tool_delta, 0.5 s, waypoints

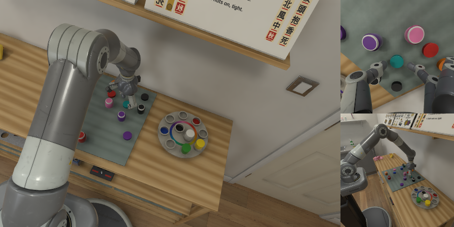R -56 876 630, 0 100 0, -54 1 84, 52, tips 0 -39 176, 30 122 159, 0 36 178, -30 125 157. Base. Camera 926, 16 82 54, 98 -19 0

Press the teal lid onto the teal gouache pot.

R498500507500500500501t500499500i500503497m500500500r500500500 B500500500
